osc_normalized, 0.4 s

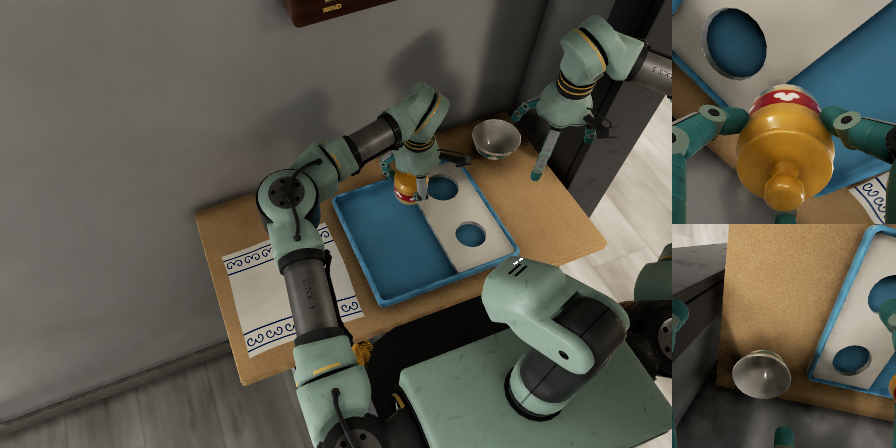R 456 -340 199, 6 -2 -100, 26 97 0, 142, tips 0 -82 147, 71 41 147, -71 41 147. L 530 -98 112, 13 -7 -99, -98 17 -14, 63, tips 0 38 146, 31 -19 146, -39 -21 146. Base. Camera -74 246 1006, 53 -15 -84, -35 -94 -5

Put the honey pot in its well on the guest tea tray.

[0.000, 0.000, 0.000, 0.000, 0.000, 0.000, -1.00, 0.000, 0.000, 0.000, 0.000, 0.000, 0.000, 0.000, 0.000, 0.000, 0.053, -0.305, -0.076, -0.005, -0.002, -0.082, 0.33, 0.000, 0.000, 0.000, 0.000, 0.000, 0.000, 0.000, 0.000, 0.000, 0.000, 0.000, 0.000]
